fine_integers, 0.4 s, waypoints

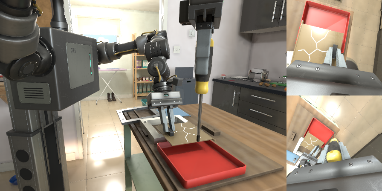R 545 -345 1196, 0 0 -100, -26 -96 0, 32. L 496 -154 984, 19 -45 -87, -92 -40 1, 13. Base. Camera 474 -670 1216, -12 97 -23, 99 12 0
54498,-34497,119602,31116,-4196,55,3245,49583,-15372,98371,23333,-15296,6099,1317,0,0,0

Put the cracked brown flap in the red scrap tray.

54479,-34455,119657,31118,-4196,55,25,52455,-23067,98169,23232,-15416,6248,20,-1,-1,3
